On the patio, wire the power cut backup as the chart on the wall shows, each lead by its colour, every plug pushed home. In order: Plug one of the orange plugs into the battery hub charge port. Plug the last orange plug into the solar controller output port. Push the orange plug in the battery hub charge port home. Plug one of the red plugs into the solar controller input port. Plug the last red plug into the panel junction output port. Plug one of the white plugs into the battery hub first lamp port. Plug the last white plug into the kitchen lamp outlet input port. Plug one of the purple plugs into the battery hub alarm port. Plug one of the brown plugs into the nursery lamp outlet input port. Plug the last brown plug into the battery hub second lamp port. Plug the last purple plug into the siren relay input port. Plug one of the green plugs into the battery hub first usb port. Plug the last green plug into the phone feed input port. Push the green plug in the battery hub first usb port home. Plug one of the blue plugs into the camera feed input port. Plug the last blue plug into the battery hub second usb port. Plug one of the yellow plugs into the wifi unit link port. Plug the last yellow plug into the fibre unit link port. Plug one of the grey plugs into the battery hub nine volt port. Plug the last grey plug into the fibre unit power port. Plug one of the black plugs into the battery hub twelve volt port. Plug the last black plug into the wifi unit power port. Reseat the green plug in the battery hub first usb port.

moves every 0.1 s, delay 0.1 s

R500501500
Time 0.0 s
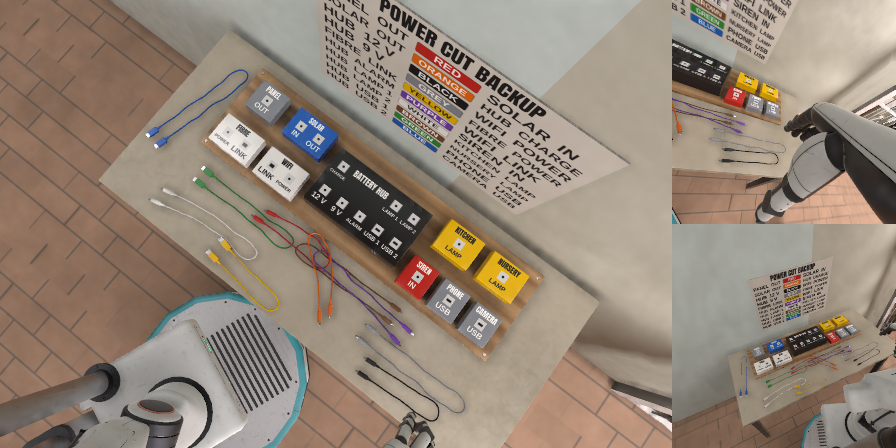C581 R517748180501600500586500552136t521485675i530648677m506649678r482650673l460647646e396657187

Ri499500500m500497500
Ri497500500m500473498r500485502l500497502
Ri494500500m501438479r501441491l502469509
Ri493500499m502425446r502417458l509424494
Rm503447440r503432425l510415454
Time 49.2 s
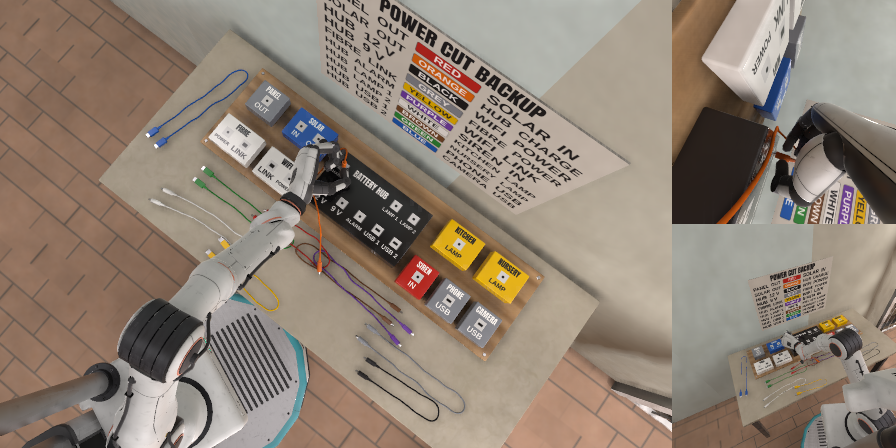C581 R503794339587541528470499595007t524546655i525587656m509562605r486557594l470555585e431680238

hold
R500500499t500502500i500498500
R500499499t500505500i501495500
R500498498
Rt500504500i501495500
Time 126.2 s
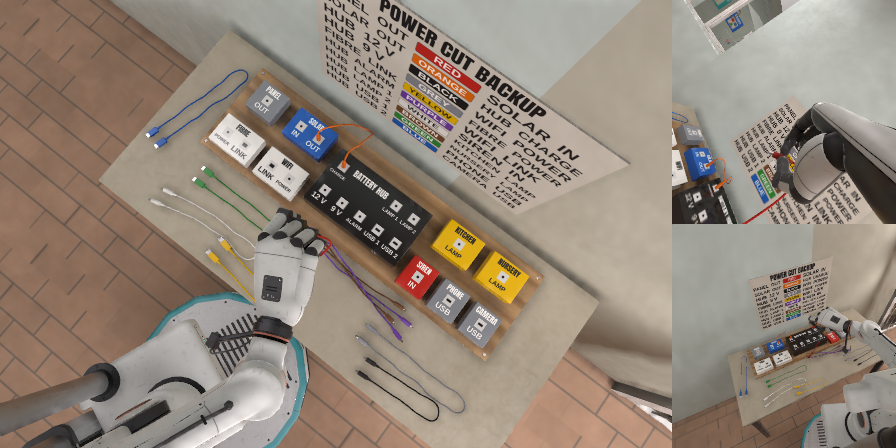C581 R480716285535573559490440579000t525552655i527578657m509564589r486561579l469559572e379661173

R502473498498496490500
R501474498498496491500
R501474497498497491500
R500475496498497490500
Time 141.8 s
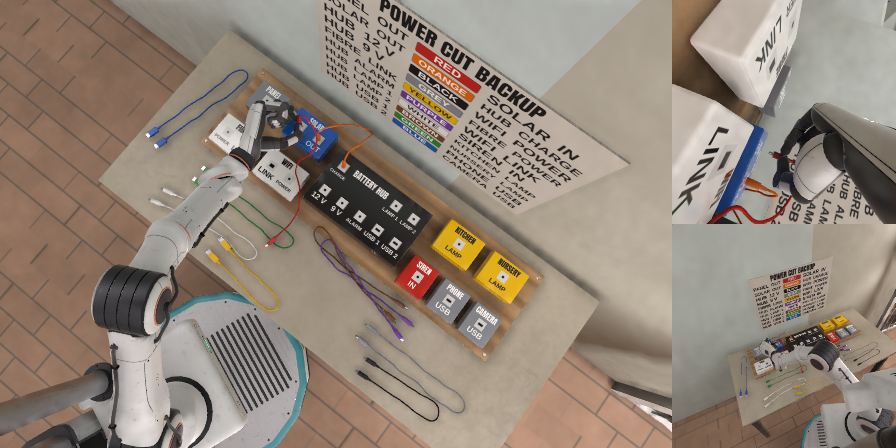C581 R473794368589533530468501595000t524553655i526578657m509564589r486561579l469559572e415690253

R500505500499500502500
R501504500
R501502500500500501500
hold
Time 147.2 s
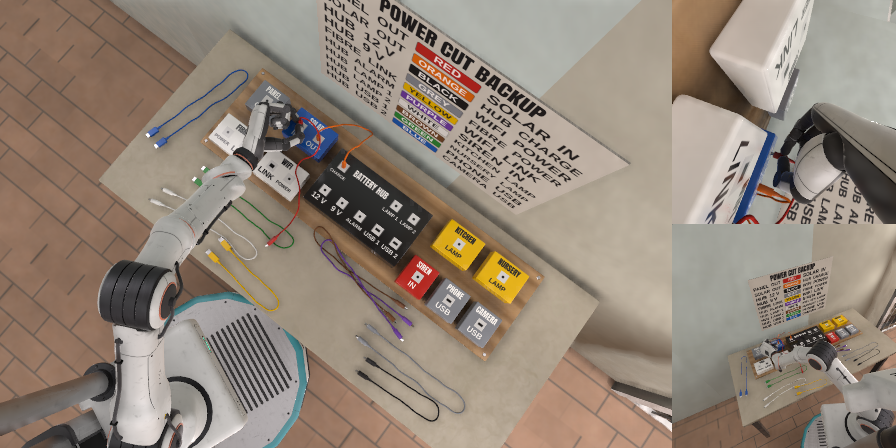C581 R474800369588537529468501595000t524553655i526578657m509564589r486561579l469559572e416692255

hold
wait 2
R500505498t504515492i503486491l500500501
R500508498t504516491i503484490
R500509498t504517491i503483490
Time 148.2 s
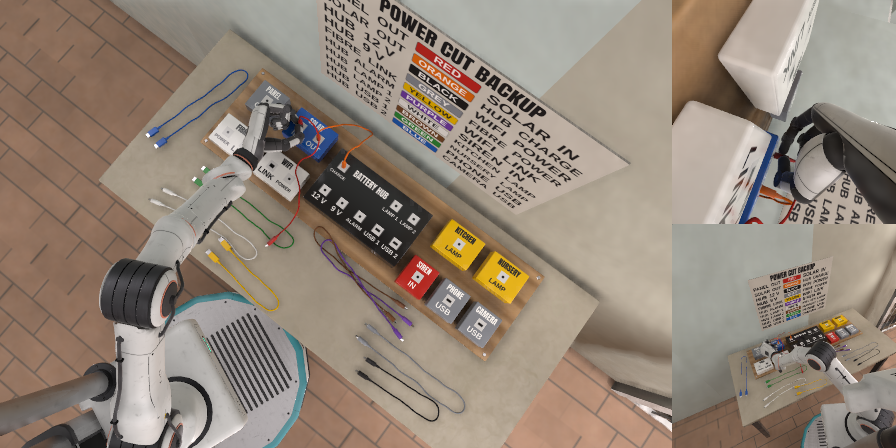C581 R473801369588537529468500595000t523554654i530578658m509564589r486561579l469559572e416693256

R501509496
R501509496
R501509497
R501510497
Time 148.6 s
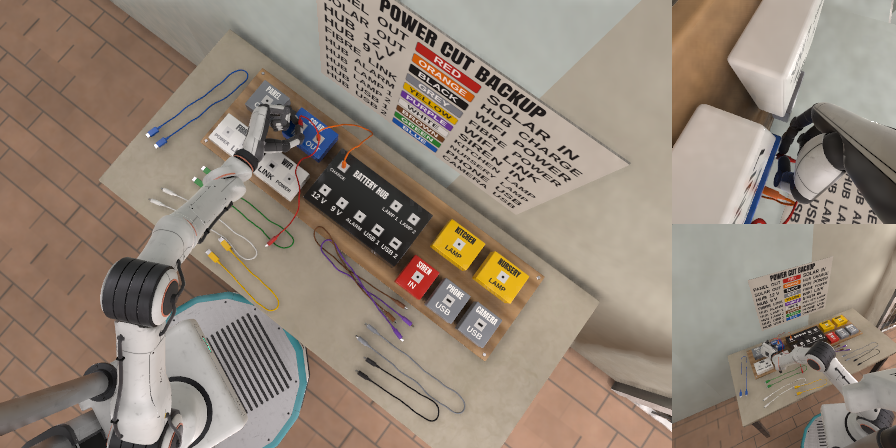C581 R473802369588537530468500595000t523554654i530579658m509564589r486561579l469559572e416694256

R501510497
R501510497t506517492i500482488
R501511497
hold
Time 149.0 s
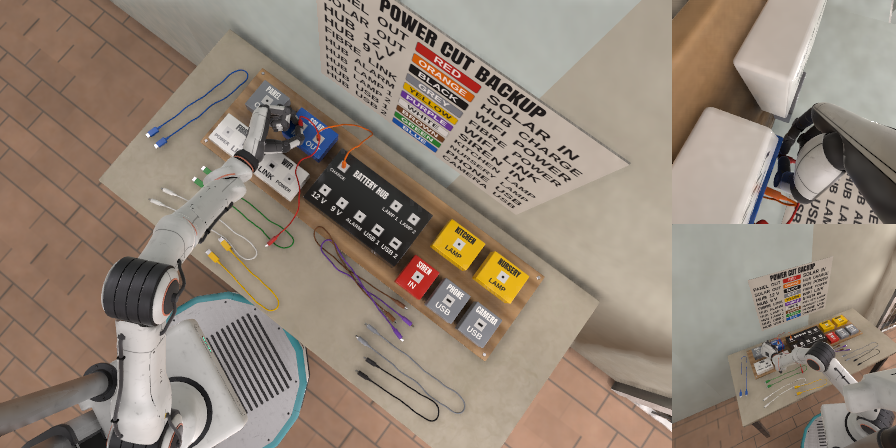C581 R473804369588537530468500595000t523553655i526578658m509564589r486561579l469559572e416694257

Ri504483490
hold
hold
R500502499t503509496i502491496
R501503498t499500500i500499500
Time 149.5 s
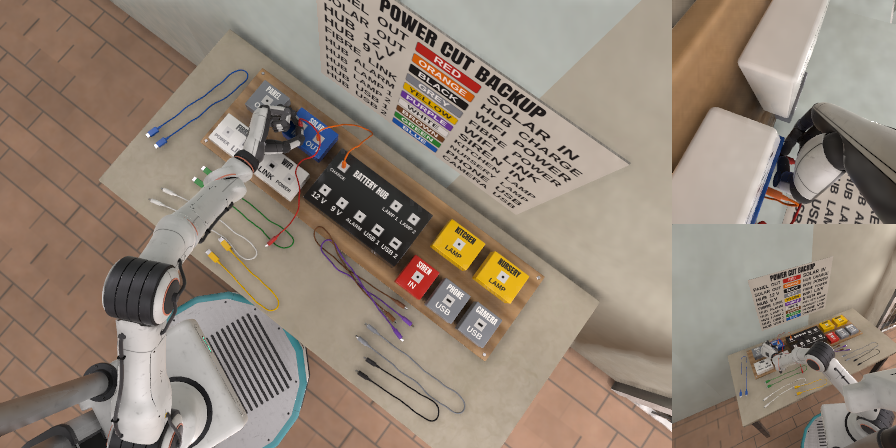C581 R473804369588537529468501595000t524553655i526578658m509564589r486561579l469559572e416695257

R501502498t500499500i500501500
R501500498t500498500i500502500
R502497499t500497500i500503500
R503495500t500497500i499503500
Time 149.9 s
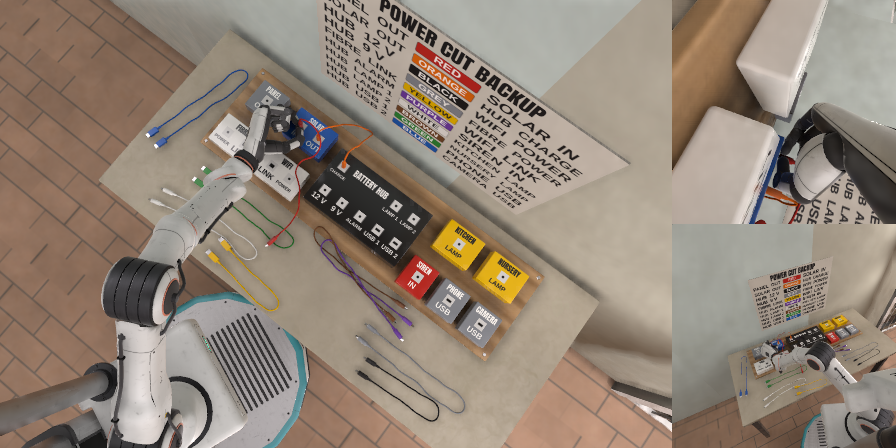C581 R473803369588537529468501595000t524551655i526580658m509564589r486561579l469559572e416694256

R503494500t500496499i499507499m500499506r500497504l501498504
R503496500m500499508r500496505l500498504
R503498500t501499499i500503499m499500508r500497509l501497508
R502500501t501500500m499500508r500499507
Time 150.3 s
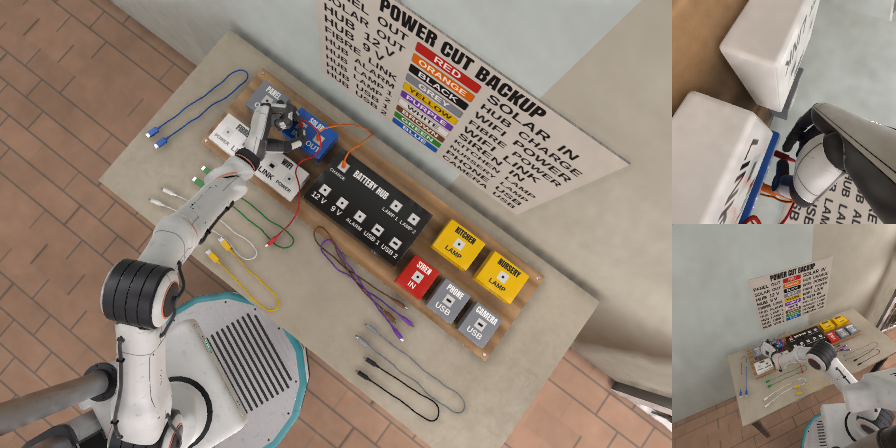C581 R475801369588537529468501595006t524547655i525587657m509563596r486558584l469557576e417693255

Ri500499500m500500503r500499505l500500504
Rm500500503r500500503l500500502
Rm500500503r500500503l500500503
Rr500500503
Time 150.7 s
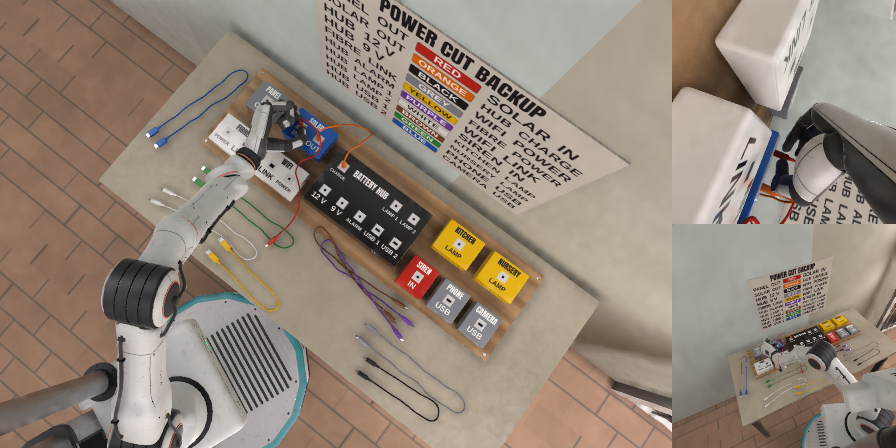C581 R475801369588537529468501595006t524547655i525587657m509563601r486557591l469556582e417693256

Rt500503500i500497500m500499504l501500502
Rt500505500i501494500
hold
Rt500499500i501494500
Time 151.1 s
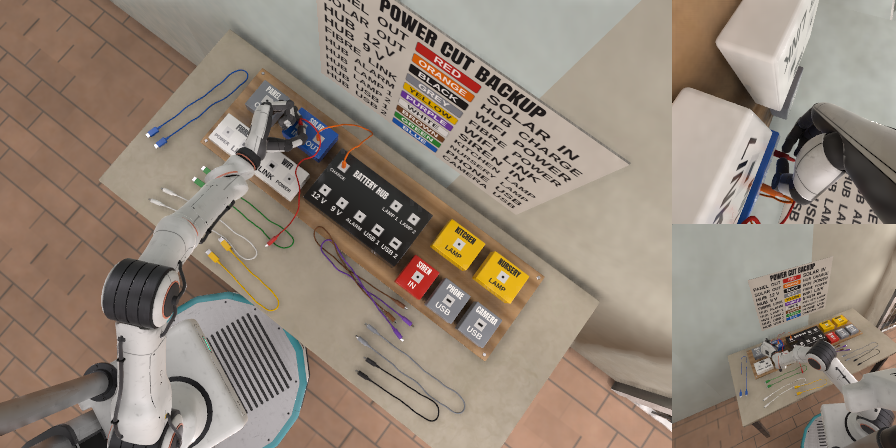C581 R475801369588537529468501595000t524551655i526583657m509561605r486557593l470556584e417693256

Ri500499499
Rt501504498i501495497m500501498r500500499l500500499
R501501499t501511495i501490494m500500495r500500496l500500496
Rt502515493i503486492l501500496
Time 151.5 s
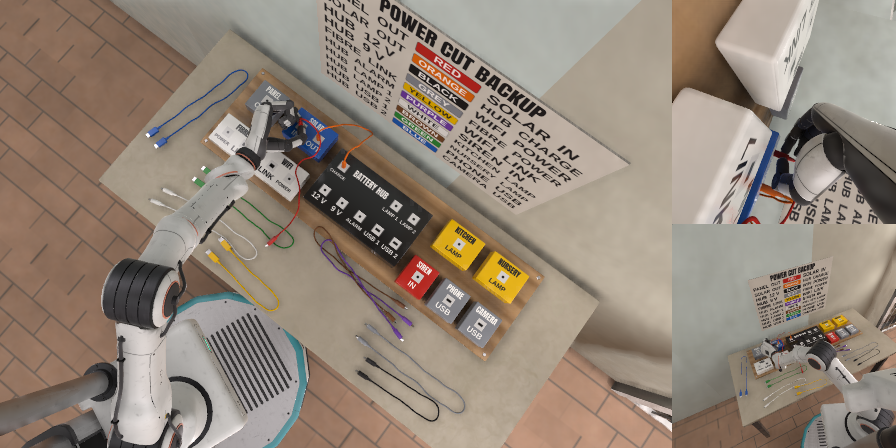C581 R475801369588537529468501595000t525551654i526580656m509562604r486557593l470556584e417693256

Ri502488493m500500495r500500496l501501496
Rt501514494i502487493m500500495r500500496l501501496
Rt501513494m500500496r500501496
Rm500500496r500501496l500501497
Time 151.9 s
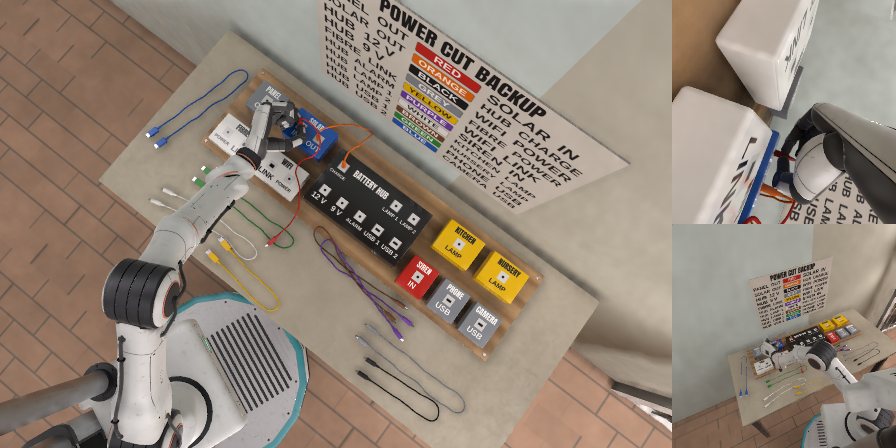C581 R475801369588537529468501595000t524552654i526579656m509562597r486557587l470557578e417693256

Rm500500496r500501496l500501497
hold
Rm500500496r499501497l500501497
hold
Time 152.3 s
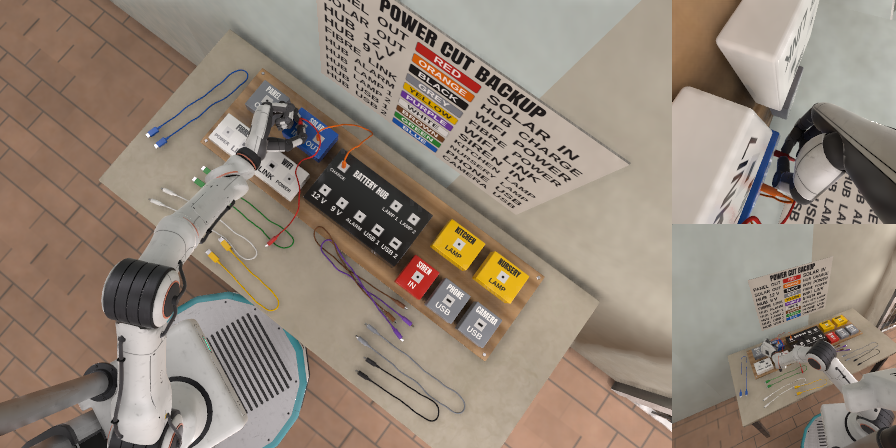C581 R475801369588537529468501595000t524552654i526579656m509562593r486558583l470558575e417693256

Rm500501497r499502498
hold
Rm500502499r500502498l500501499
hold
R500503499
R500505499
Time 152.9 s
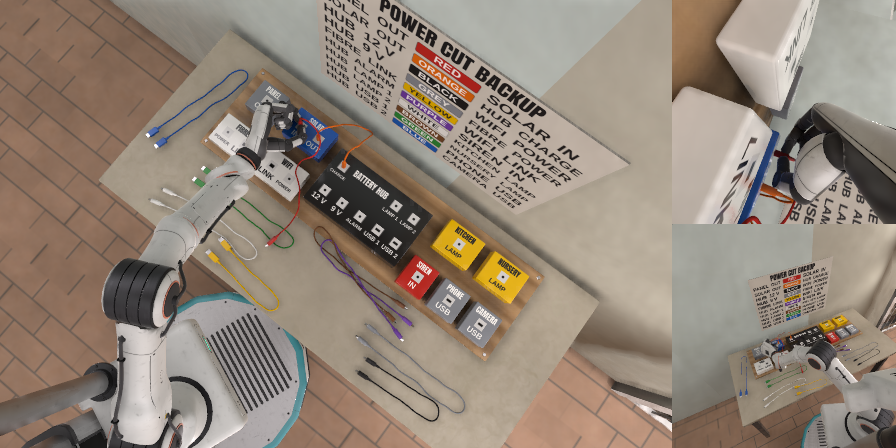C581 R475801369588537529468501595000t524552654i526579656m509564589r486560579l469560572e417693256

R500507498
R500508498
R500508497
hold
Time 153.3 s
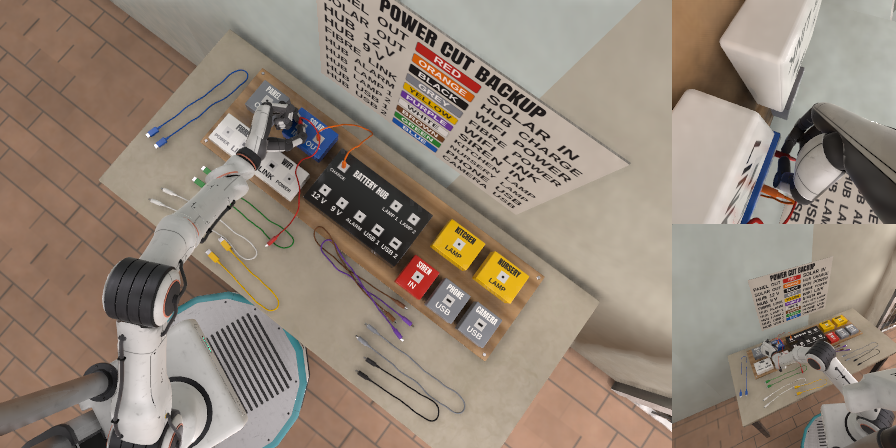C581 R475802370588537529468501595000t523553653i526579656m509564589r486560579l469560572e417694256

hold
R501508497
hold
hold
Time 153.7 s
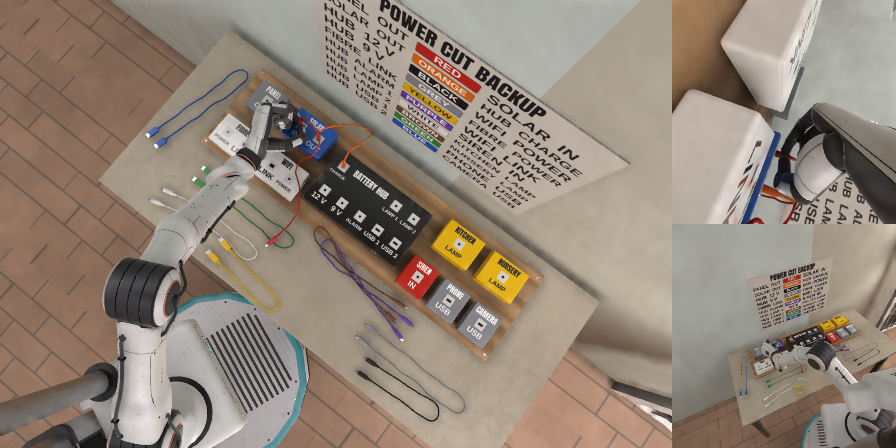C581 R475802370588537529468500595000t523553653i526579656m509564589r486560579l469560572e417694256

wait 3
R500501499500500500500t502506497i501493497
Rt499500500i500499500
Rt500499500i500501500
Rt500499500i500502500
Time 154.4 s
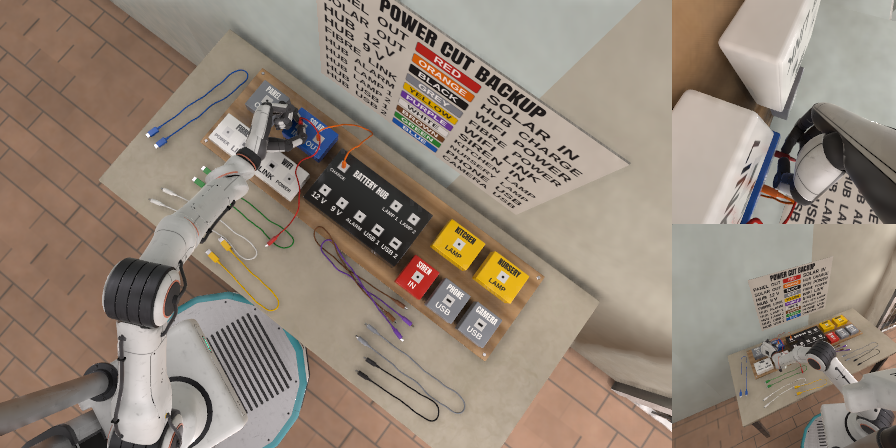C581 R475801370588537529468500595000t523551654i526580656m509564589r486560579l469560572e417694256

Rt500498499i500502499
Rt500498499i500502499
Rt501493500i499508500m500499506r500500504l501498504
R500500500t501495501i499507501m500499508r500498505l500498504
Rt501497501m500500508r500498510l501497508
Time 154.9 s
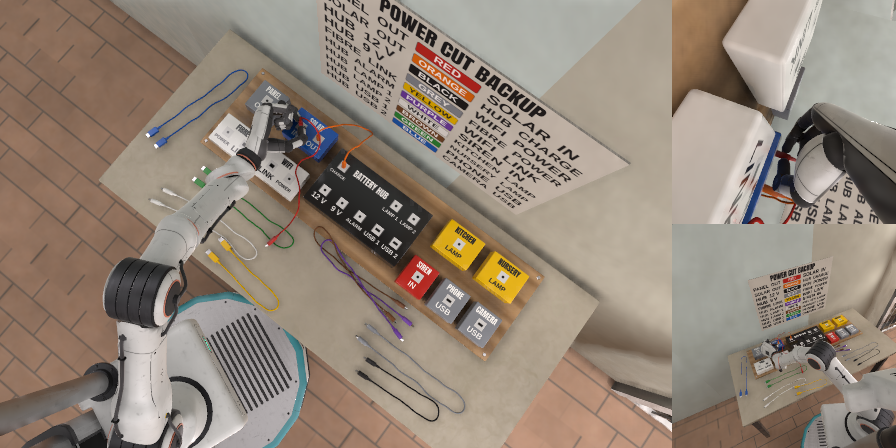C581 R475802370588537529468501595005t523548653i526584655m509564591r486560580l469559573e417694256

Rt501499501m500500508r500498507l500499505
R500502498m499499507r500500505l500500504
R500504497m499498505r500500503l500500502
R499504497499500500500m500500503r500500503l501500502
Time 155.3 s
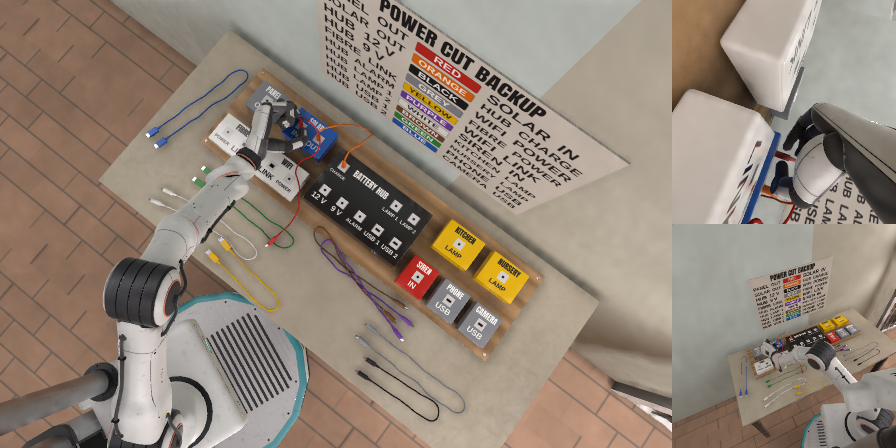C581 R475802370588537529468500595011t524544654i525589656m509562602r486558590l469557581e417694256

R497501498m500500502l501500502
R495498498r500499502l500500502
R493498497l500499502
R491498496
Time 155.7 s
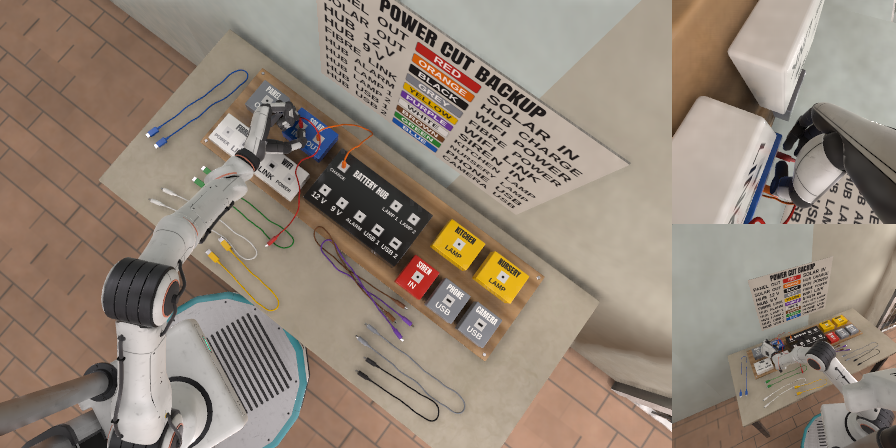C581 R474802369588537529468501595010t524544655i525589656m509561605r486557593l470557583e416694256

R489496495l501499501
R487493495
R487490495
R491493496
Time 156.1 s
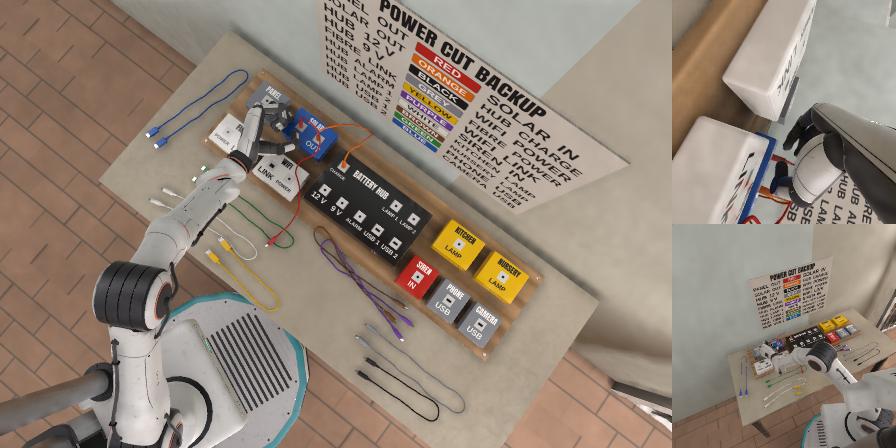C581 R469800367588537529468501595010t524544655i525589656m509561605r486557594l470555585e414691254

R495496498
R499500499
hold
hold
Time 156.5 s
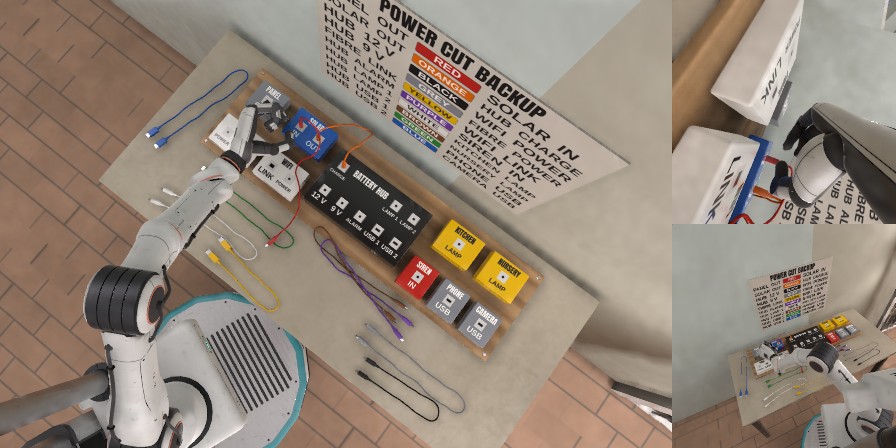C581 R467798366588537529468501595010t524544655i525589656m509561605r486557594l470555585e412689253

hold
R499496497502499500500t500502500i500498500
R498491495503498501500t500502499i500498499m500500499r500500499l500500499
R497483492505496503500t500501500i500498500m500501500r500501500l500500499
R497475491507495504500t500502499i500497499m500500499r500501499
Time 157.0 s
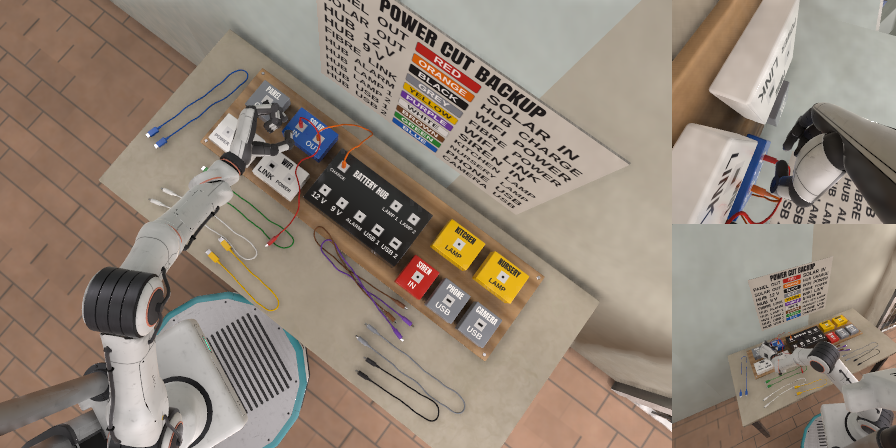C581 R466796366588537531467499594008t524545654i525588656m509561605r486557594l470555585e412687252

R496469488509493505500t501505498i501495498m500500496r500500496l500501497
R496466486510492506500t500500501i500500501m500500501r500500501l500500501
R497475486507493506500i500502501r500500502
R498486487505494506500
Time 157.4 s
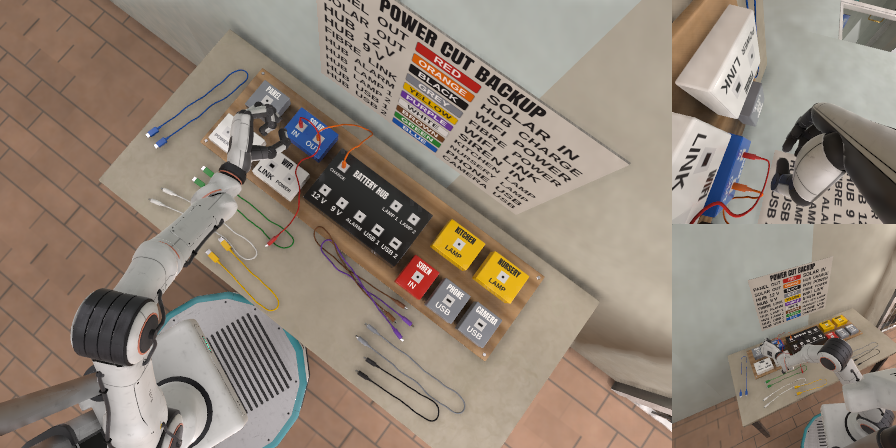C581 R464783362581538545458485589004t525549653i526585656m509561602r486557592l470556583e414678242

R499492488504495505500t500499500
R499493486504495505500
R499495482504493508500
R500499478503491511500
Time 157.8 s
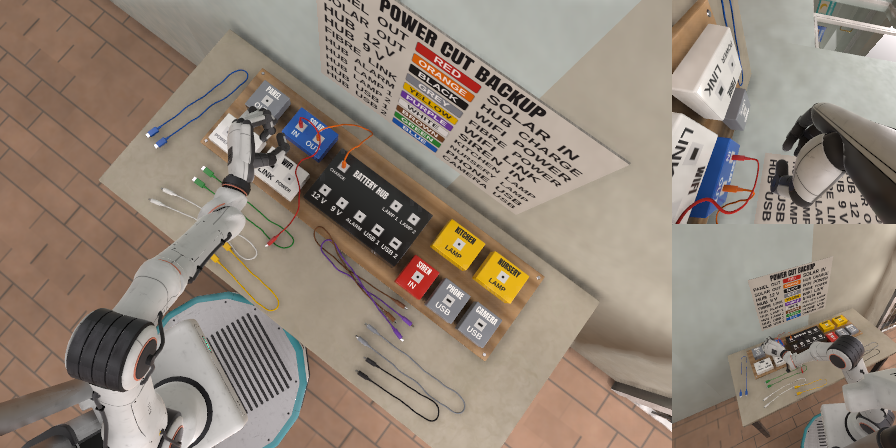C581 R462777357573541554452475584008t525546655i525588657m509562605r486557594l470555585e416673235

R500501480502492510500
R500502483501494509500
R500502486500495508500
R501502485500495508500
